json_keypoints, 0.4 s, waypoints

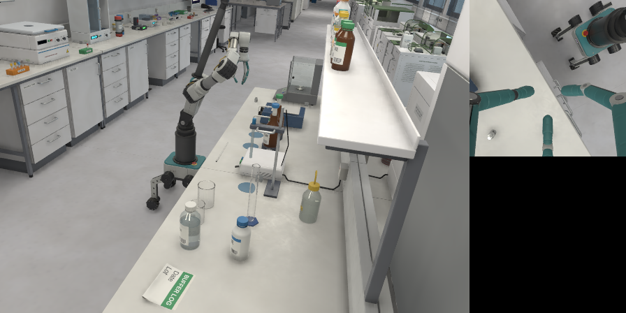R 406 -21 184, -1 0 -100, -50 87 0, 46, tips 0 -29 199, 25 14 200, -26 15 199. Base. Camera 887 -2533 890, -17 88 -45, 97 22 7
{"arm": {"points": [407.1, -20.5, 304.5, 422.4, -49.4, 184.5, 389.8, 7.6, 184.5], "thumb": [0.0, -29.1, 199.2], "index": [25.4, 14.4, 199.8], "middle": [-25.6, 14.7, 199.1]}, "base": [0.0, 0.0, 0.000]}

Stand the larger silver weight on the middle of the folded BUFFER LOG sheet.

{"arm": {"points": [476.1, 117.8, 264.9, 492.5, 89.7, 144.8, 459.4, 146.4, 145.0], "thumb": [0.0, -29.4, 199.5], "index": [25.2, 14.2, 199.7], "middle": [-25.9, 14.9, 199.6]}, "base": [0.0, -0.1, 0.000]}
